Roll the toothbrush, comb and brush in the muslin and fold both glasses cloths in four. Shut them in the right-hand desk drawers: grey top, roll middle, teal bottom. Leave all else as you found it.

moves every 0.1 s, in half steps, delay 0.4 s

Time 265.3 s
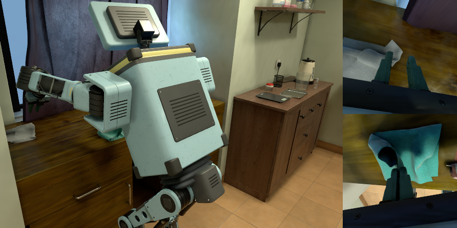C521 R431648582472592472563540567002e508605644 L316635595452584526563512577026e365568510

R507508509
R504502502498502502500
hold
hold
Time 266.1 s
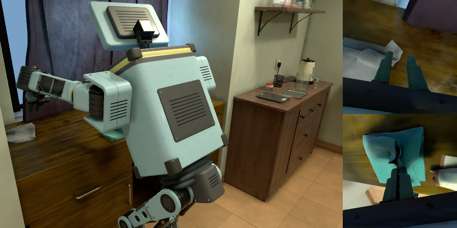C521 R435651585467588467561547564002e518608645 L316635595452584526563512577026e365568510

R509510509489500511500
R509510507487500511500e542502502
R509510507487500511500
R511510509489500511500
R511508509489500511500
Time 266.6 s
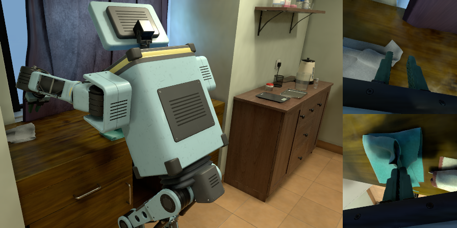C521 R436652586464586463558552563002e524609645 L316635595452584526563512577026e365568510

R509506507491500509500
R505506507491500507500
R505506507491500509500
R505506507491500509500
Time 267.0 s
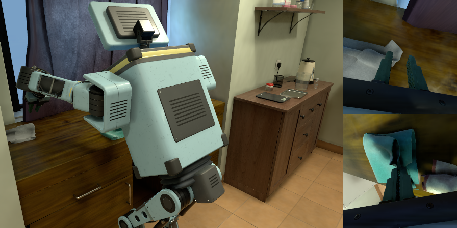C521 R438654588457578455553563557002e533609645 L316635595452584526563512577026e365568510

R505506507491500507500
R504504504
R502502502498500502500
hold
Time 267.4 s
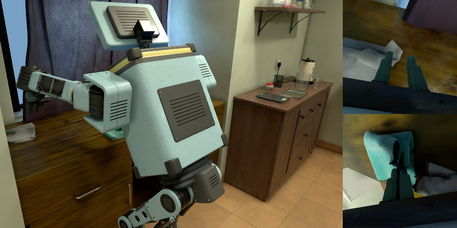C521 R439656590452573451550569553002e538610644 L316635595452584526563512577026e365568510

hold
hold
R500500500500500500514
R500498500500500500507
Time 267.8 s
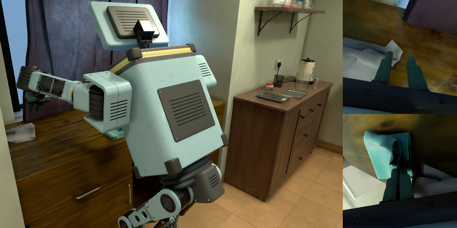C521 R440656590450570448548572551002e540610644 L316635595452584526563512577026e365568510

hold
R500500500
hold
hold
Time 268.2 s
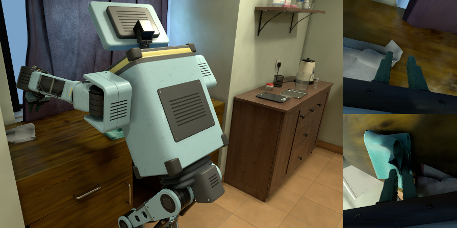C521 R440656590450570448548572551009e540610644 L316635595452584526563512577026e365568510

hold
R502494504
R505486508
R507482511
R505482510
R505478510504500496500
R505474507509500491500
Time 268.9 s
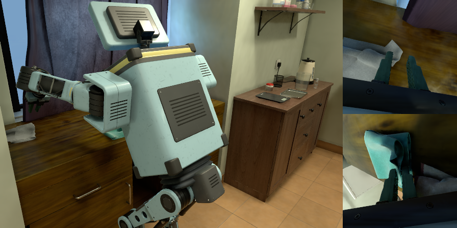C521 R440655591450570448548572551009e541609644 L316635595452584526563512577026e365568510

R504472504511500489500
R504470504511500489500
R504470504511500489500
R506468505513500489500
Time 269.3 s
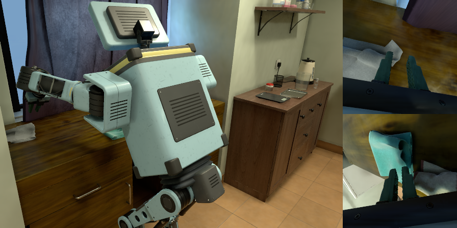C521 R442650593452573451550569553009e541606645 L316635595452584526563512577026e365568510

R504460504520500484500
R504448504524500478500e438458515
R504442504526500474500e428448516
R506446503526500474500
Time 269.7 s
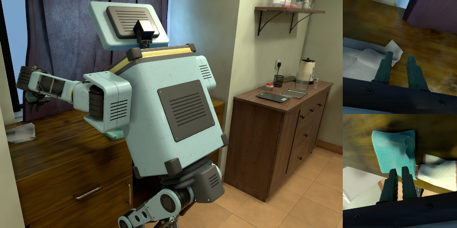C521 R443644594458580456554561558009e537602647 L316635595452584526563512577026e365568510

R504468500516500483500
R502488502
hold
hold
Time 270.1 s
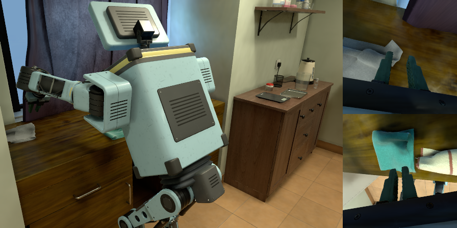C521 R444632595474593474564537568009e523593650 L316635595452584526563512577026e365569510

L482518500504502498504
L466536501508506497500
L458546500508506495500
L459544504508506495500
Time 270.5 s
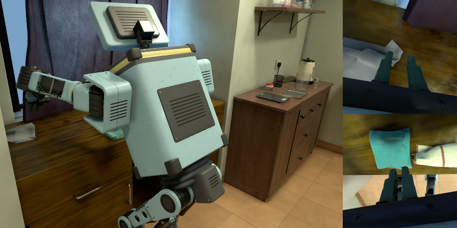C521 R444631595476594476565534568009e521591650 L316635595452584526563512577026e365568510

L459544504510508495500
L460544502510508495500
L472540502
L490534503
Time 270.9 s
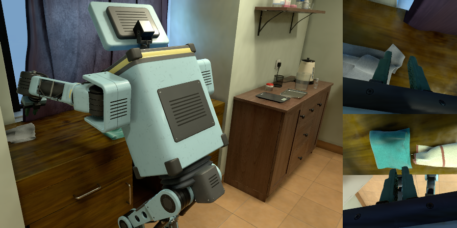C521 R444631595476594476565534568009e521591650 L308643596457584533566505575030e365577511

L500530504
L500528500
L500520500
hold
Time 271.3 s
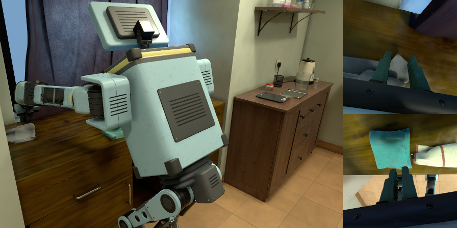C521 R444631595476594476565534568009e521591650 L302652596460583538569500573030e367586514

hold
hold
L498504500
L498508500
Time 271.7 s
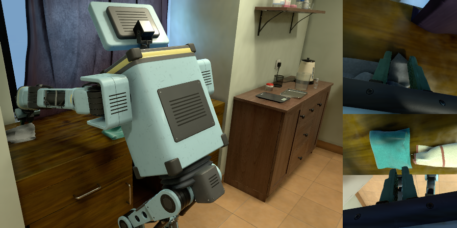C521 R444631595476594476564534568009e521591650 L302656596460583538569500573030e369589516

L500510502
L500510502
L500510502
L498508502
L498506502
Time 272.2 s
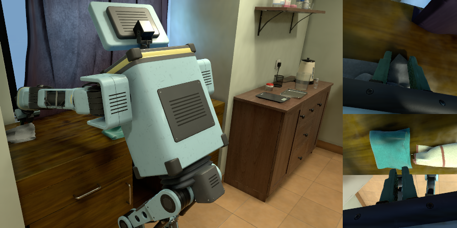C521 R444631595476594476564534568009e521591650 L302657596460583538569500573030e369590516

hold
hold
L500504500500500500496
hold
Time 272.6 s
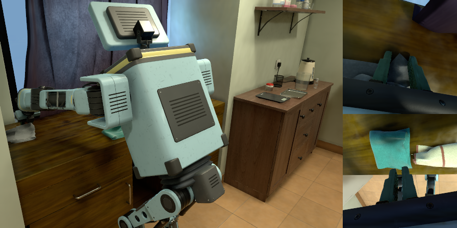C521 R444631595476594476564534568009e521591650 L302659597460583538569500573030e370592518

L500504498500500500496
hold
L498504498498500500496
hold
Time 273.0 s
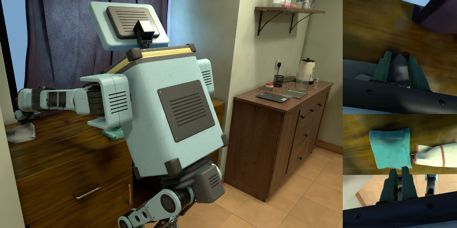C521 R444631595476594476564534568009e521591650 L302659597460583539569500573026e370592518

L500504498498500500496
hold
L500504498500500500496
hold
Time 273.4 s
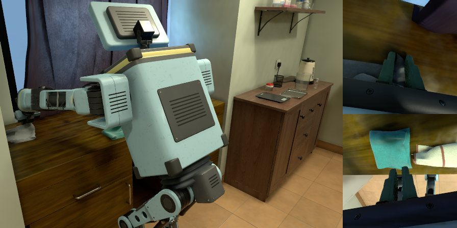C521 R444631595476594476564534568009e521591650 L302659597460583538569500572018e370592518

L498504498500500500497
hold
L500504498498500500497
hold
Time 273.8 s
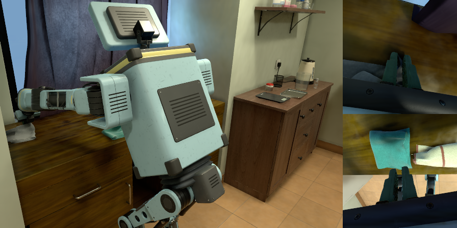C521 R444631595476594476564534568009e521591650 L302659597460583539569500572010e370592518

hold
hold
L502488496
L505472494500498500505e484468480
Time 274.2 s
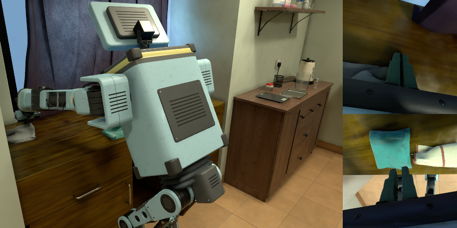C521 R444631595476594476564534568009e521591650 L302659597460583538569500572002e370592518

L505462494
L508462495500500500500
L510462495
L508462495
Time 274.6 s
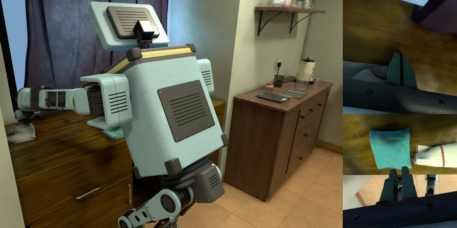C521 R444631595476594476564534568009e521591650 L302655596459583538568500573002e368589516

L506476497
hold
hold
hold
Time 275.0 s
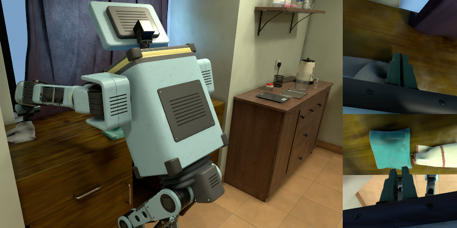C521 R444631595476594476564534568009e521591650 L304647595459583538569500573002e365582511

hold
R490498505508496505521 L512478505
R481496510515492509500 L525456510498498502500
R479494512517490510500 L531444511496496504500
R481494512517490510500 L533448511e500454498
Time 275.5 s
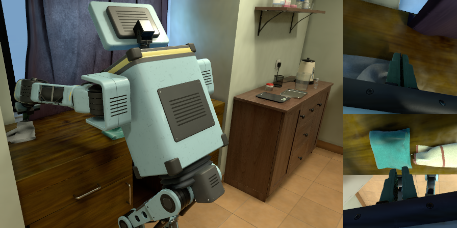C521 R444631595476594476565534568009e521591650 L304647595459583538569500573002e365581510

R481496514517490510500 L531448511498498502500
R479496514517490512500 L531446511496498502500
R479496514517490512500 L531444511496498502500
R479496514517492510500 L533444511498498502500
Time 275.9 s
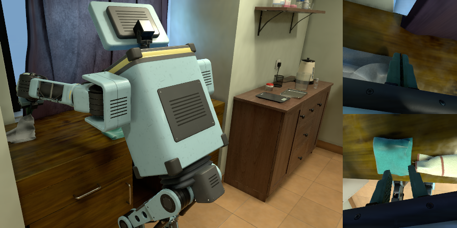C521 R440630598471595485557530576030e518590650 L310636597457583536567503574002e364573509

R479496514519492510500 L535446511498496504500
R479494512517490512500 L535448511
R481496508515490513500 L537452511496498500500e512464505
R482498504513492515500 L539454508e509466507
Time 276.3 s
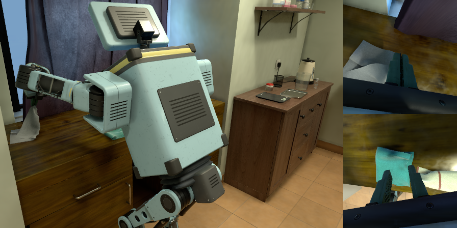C521 R435629601465593494550524583030e516589650 L317624600455583534566505575002e365565509

R484498503513494515500 L540454506496500498500e510468505
R484496503513494515500 L538456505
R484494503513494517500 L540454506498500498500
R484496503513492517500 L540454506498500498500
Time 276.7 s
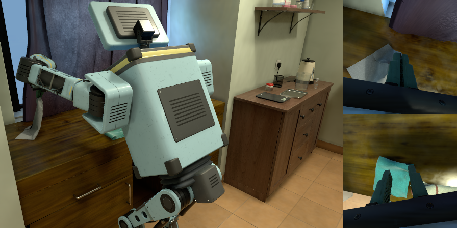C521 R431628603456590503542518589030e515589650 L325614602454583531565507576002e367557510

R486498503513492515500 L540454506498500498500
R484496501513494515500 L538454505496500498500
R484496501513494517500e502504498 L538456505
R484496501513492517500e506500501 L537454507498500498500
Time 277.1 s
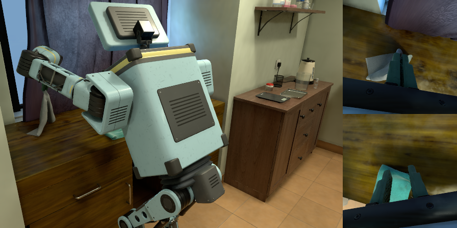C521 R427627603445583508535514592030e515591650 L334604603455584530565508576002e369552510

R484494503513492515500e506504501 L540454506498500496500
R484494503511494515500 L540456506
R484496503509492517500 L540462504498500496500
R486498501508490519500 L538470501499502494500
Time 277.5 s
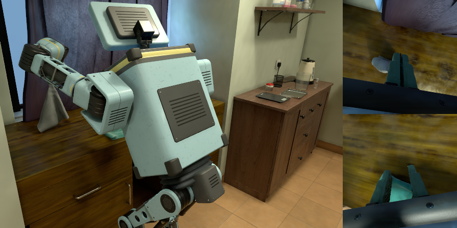C521 R424626604434574513528508596030e516591650 L343593604457586528565508575002e371546511

R486498501508490519500 L538472501501504492500e510480501
R484498501508490519500 L538474503501504492500
R484496501508490519500 L538474503501502494500
R484496501506490519500 L538474503501502494500
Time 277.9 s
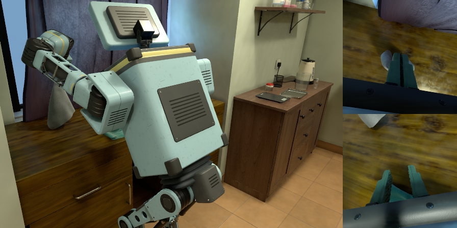C521 R420625604424564513521505598030e518594649 L351585605460587528566506575002e374542512

R484496501506490519500 L536474501501502492500
R486496501506490519500 L534474501501502492500
R490498501505492512500 L526482500498502496500
R494500501501496506500 L520492500
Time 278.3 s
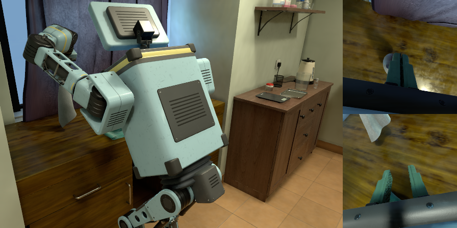C521 R417625604416553510513502599030e521598649 L360579605465589530568502573002e376538512

R496500502500496504500 L516496501498500498500
R496500502500496504500 L516496501
L516496499
R496500500500498502500 L514496499
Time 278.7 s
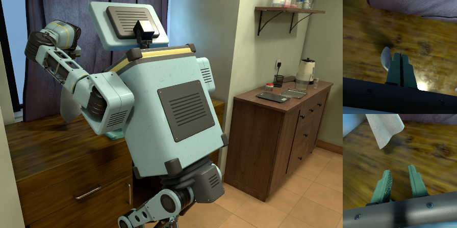C521 R415624604411545508508500600030e524600648 L365576605468590529569501573002e377537512

R498500500500498502500 L508496499
hold
R500500500
hold
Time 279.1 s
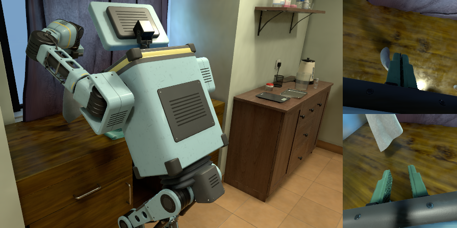C521 R414624604410544506506500600030e525601648 L368575605469590529569500573002e378536513

hold
hold
hold
hold
